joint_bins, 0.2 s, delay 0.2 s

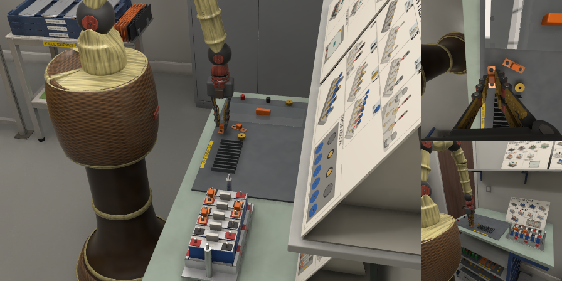R joints -1 16 49 102 -1 12 91, 444 11 52, -1 0 -100, 100 2 -1, 15. Torso joints 407. Base. Camera 707 -1544 1136, -16 79 -59, 99 16 -4

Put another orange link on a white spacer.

146 116 118 132 129 145 111 0 128 128 128 128
